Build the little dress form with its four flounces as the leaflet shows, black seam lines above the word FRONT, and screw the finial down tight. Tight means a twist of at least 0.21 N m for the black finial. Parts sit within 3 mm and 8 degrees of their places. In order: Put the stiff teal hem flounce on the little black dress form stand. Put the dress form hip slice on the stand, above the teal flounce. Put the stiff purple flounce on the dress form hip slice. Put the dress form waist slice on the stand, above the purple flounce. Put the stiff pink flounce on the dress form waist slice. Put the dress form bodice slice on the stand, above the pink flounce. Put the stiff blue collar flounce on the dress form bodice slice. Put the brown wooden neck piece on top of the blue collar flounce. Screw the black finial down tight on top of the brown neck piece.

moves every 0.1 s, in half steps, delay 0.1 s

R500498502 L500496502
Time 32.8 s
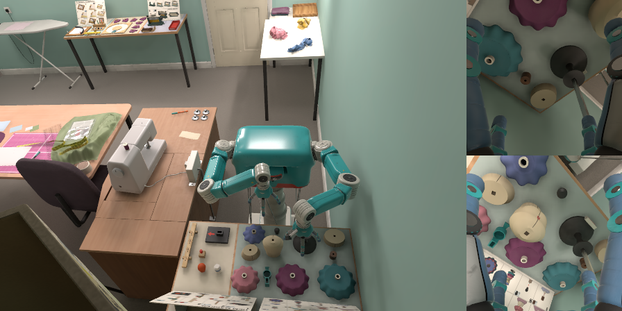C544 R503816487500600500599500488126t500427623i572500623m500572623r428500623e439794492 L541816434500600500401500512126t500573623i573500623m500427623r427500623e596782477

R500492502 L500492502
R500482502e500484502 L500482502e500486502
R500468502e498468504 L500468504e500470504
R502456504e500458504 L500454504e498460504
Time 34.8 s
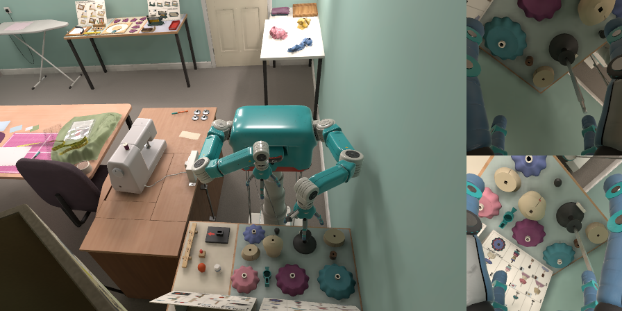C544 R503782487500600500599500488126t500427623i572500623m500572623r428500623e438759495 L541783433500600500401500512126t500573623i573500623m500427623r427500623e595747479

hold
hold
L498486498496500500500
L494464494490498501500
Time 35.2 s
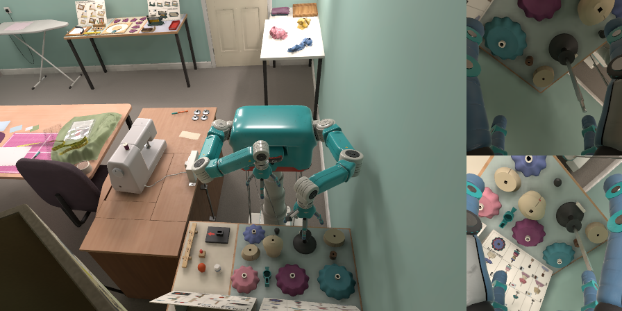C544 R503782487500600500599500488126t500427623i572500623m500572623r428500623e438759495 L541782433500600500401500512126t500573623i573500623m500427623r427500623e595747479

L488432491482498503500
L483398489472496507500e487456511
L477366489464494508500e481444519
L474338495457494510500e477430527
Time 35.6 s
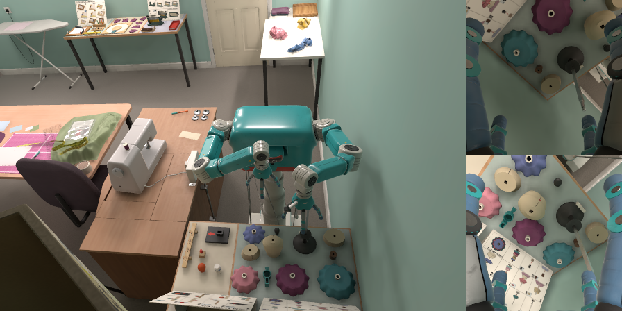C544 R503782487500600500599500488126t500427623i572500623m500572623r428500623e438759495 L538765430497599484401498510126t500573623i573500623m500427623r427500623e593741481

L474312507451492512500e476420537
L477290525447490515500e478412547
L480274545445490519500e477408557
L484268569443492521500e479410567
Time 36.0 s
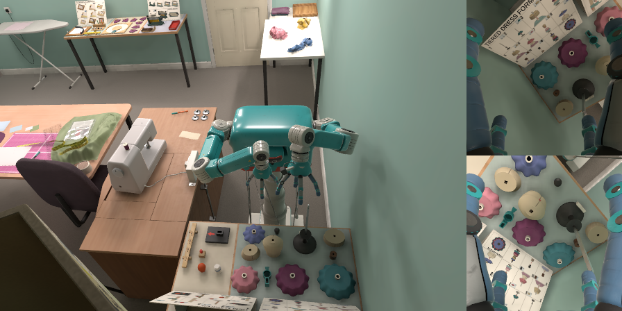C544 R503782487500600500599500488126t500427623i572500623m500572623r428500623e438758495 L533724432490586449401491505126t500573623i573500623m500427623r427500623e588724488

L491270590445492523500e480414575
L500278610447492525500e484420581
L508294627449492527500e488426585
L515314635453494528500e492436588
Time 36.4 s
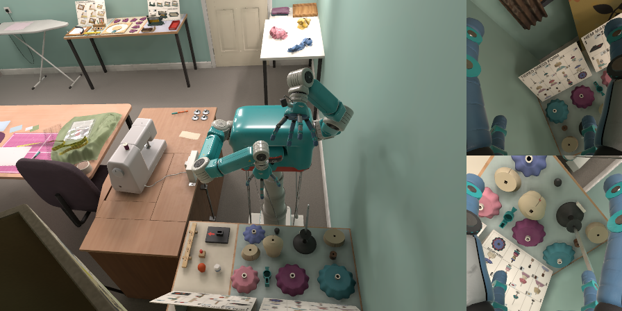C544 R503782487500600500599500488126t500427623i572500623m500572623r428500623e438759495 L531675451480556420403475506126t500573623i573500623m500427623r427500623e583705504

L519340635459496526500e494446584
L522366629465496524500e494456578
L522392617471498521500e497466568
L519416599477500517500e499474556
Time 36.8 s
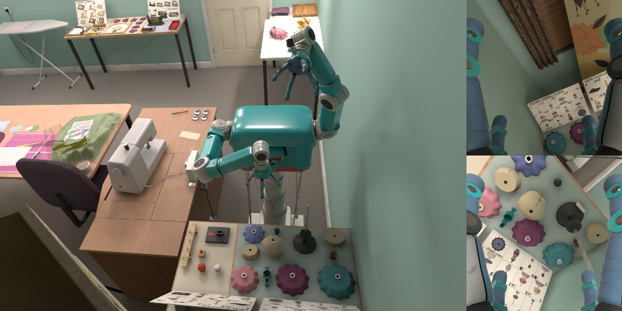C544 R503782487500600500599500488126t500427623i572500623m500572623r428500623e438759495 L535643479475527407409460513126t500573623i573500623m500427623r427500623e582693523

L516438575481500513500e500482542
L512462549488498507500
L505482524494498504500
hold
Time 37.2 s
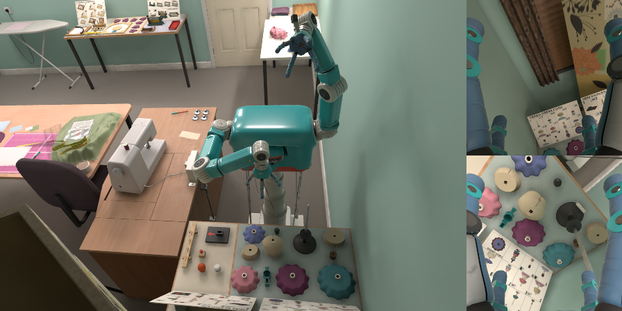C544 R503782487500600500599500488126t500427623i572500623m500572623r428500623e438759495 L539631493474514404413454517126t500573623i573500623m500427623r427500623e582689532

hold
hold
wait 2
L500496502
L500494504
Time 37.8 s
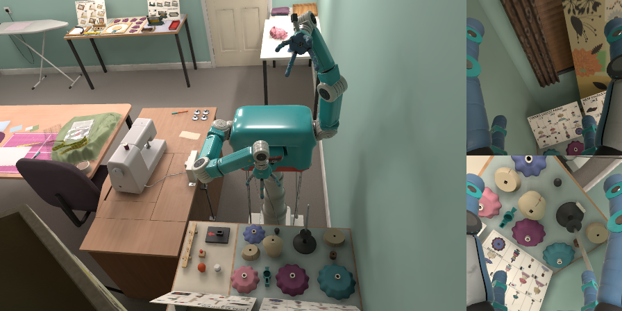C544 R503782487500600500599500488126t500427623i572500623m500572623r428500623e438759495 L538631493474513404413454517126t500573623i573500623m500427623r427500623e582689533

hold
hold
hold
hold
B500500502
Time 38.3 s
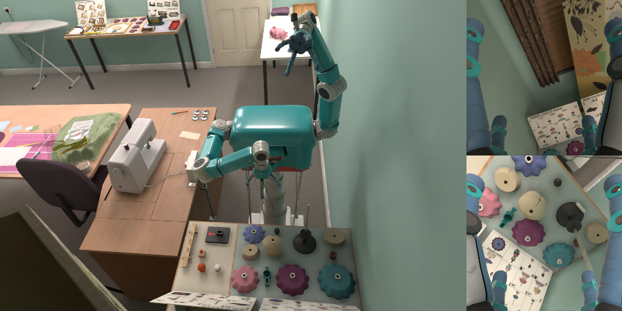C544 R503782487500600500599500488126t500427623i572500623m500572623r428500623e438759495 L538631493474513404413454517126t500573623i573500623m500427623r427500623e581689533

B500500508
B501500517
L502496504 B501500528
B501501536
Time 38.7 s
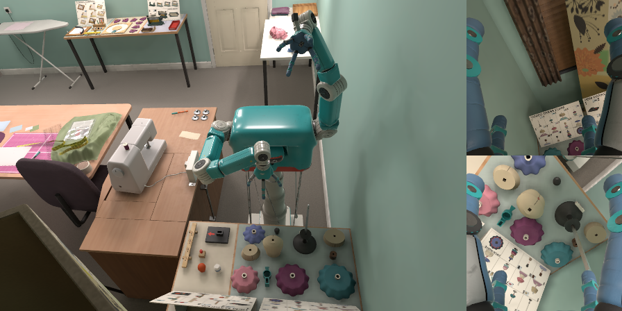C544 R505782486500600500600500490126t500427623i572500623m500572623r428500623e440759493 L540631494477513404412454515126t500573623i573500623m500427623r427500623e582689534

R502498502 L504496504 B501502543
B501503550
B502505558
R502496500 B502506565
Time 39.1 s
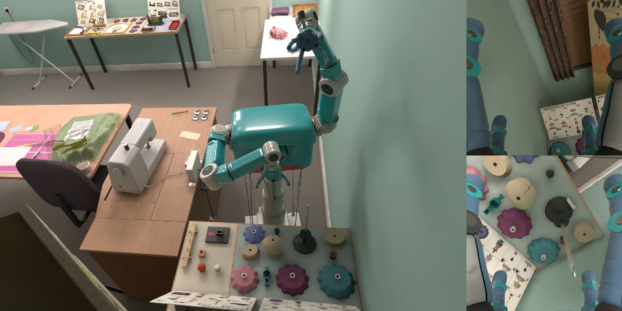C544 R516782484500600500600500504126t500427623i572500623m500572623r428500623e449759483 L550631497490513401411454503126t500573623i573500623m500427623r427500623e585689542

B502508568
B503510571
B503512575
R502498501 B503514576
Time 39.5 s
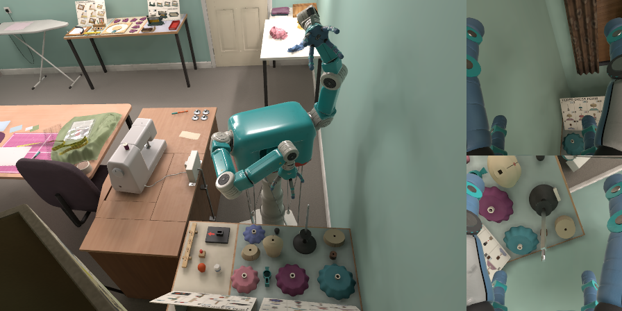C544 R533782484500600500597500525126t500427623i572500623m500572623r428500623e467759469 L563631503511513401413454484126t500573623i573500623m500427623r427500623e588689554

B504516579
L500496504 B505518579
B506521577
B506523572
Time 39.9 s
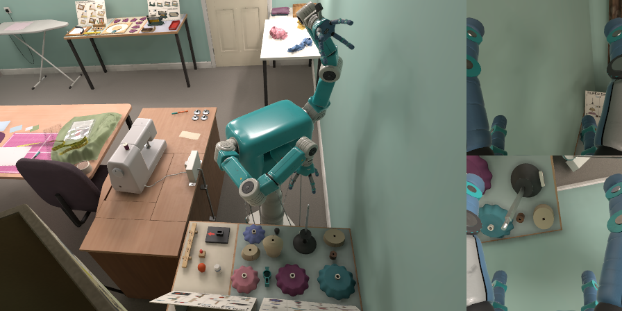C544 R550782488500600500589500545126t500427623i572500623m500572623r428500623e492759458 L575631513532513406418454465126t500573623i573500623m500427623r427500623e589689570

B506525568
B506527564
B505529557
L503498500 B505531547
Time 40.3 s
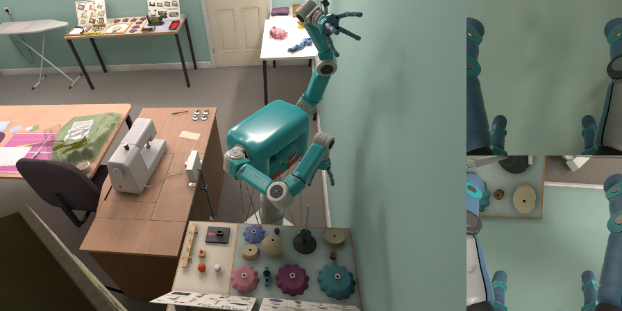C544 R571782495500600500573500568126t500427623i572500623m500572623r428500623e520759451 L588631527556513418431454445126t500573623i573500623m500427623r427500623e586689583

B504533544
B504535537
B503537528
B501538520
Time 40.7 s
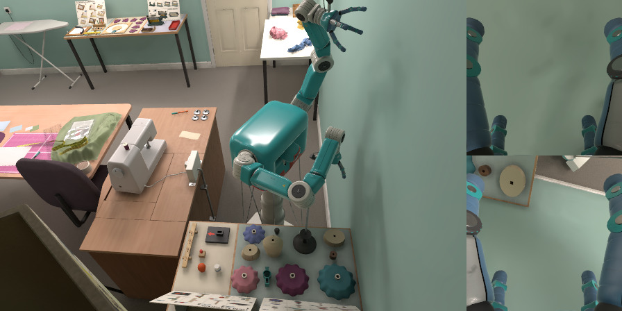C544 R583782502500600500561500579126t500427623i572500623m500572623r428500623e541759450 L595631536569513429441454434126t500573623i573500623m500427623r427500623e583689592

B500540514
B500540515
B499541509
hold
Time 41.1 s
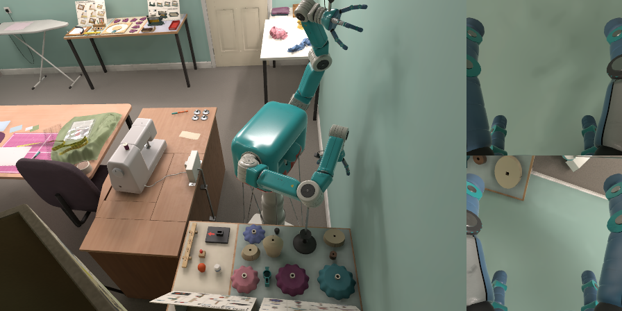C544 R587782505500600500556500583126t500427623i572500623m500572623r428500623e550759451 L597631539573513433445454430126t500573623i573500623m500427623r427500623e581689595

hold
hold
hold
R500498500
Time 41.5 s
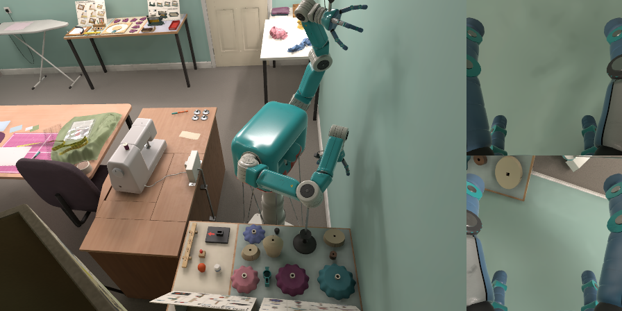C544 R587782504500600500557500582126t500427623i572500623m500572623r428500623e549758450 L597631538573513433444454431126t500573623i573500623m500427623r427500623e582689595

hold
hold
hold
hold
